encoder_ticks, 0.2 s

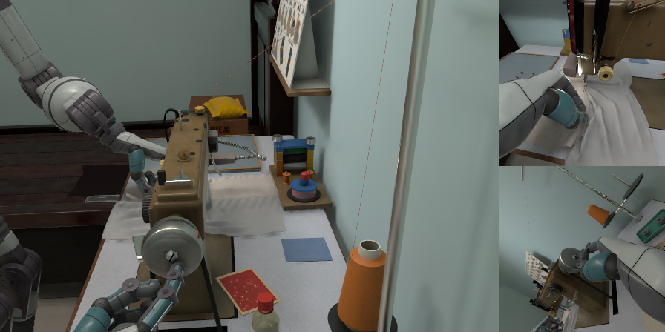R joints 23 19 39 61 100 -97 -4, 571 -467 133, -1 100 9, 100 1 2, 0, tips 44 96 117, 42 121 154, 7 50 81. L joints 15 30 -49 118 -9 -70 100, 493 8 19, 18 -46 -87, -87 -49 8, 0, tips 22 -46 153, 25 -66 153, 9 -54 91. Torso joints 557. Base. Camera 752 -982 547, -3 91 -41, 100 3 -2
2305,2262,2487,2742,3185,950,1997,0,44,96,117,42,121,154,7,50,81,2221,2387,1489,3391,1950,1248,3181,0,22,-46,153,25,-66,153,9,-54,91,557,0,0,2048

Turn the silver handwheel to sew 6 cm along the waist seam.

2307,2259,2469,2816,3170,928,2063,1,44,95,117,34,113,155,7,50,81,2218,2391,1491,3388,1954,1255,3182,0,21,-46,153,24,-70,155,9,-54,91,557,0,0,2048
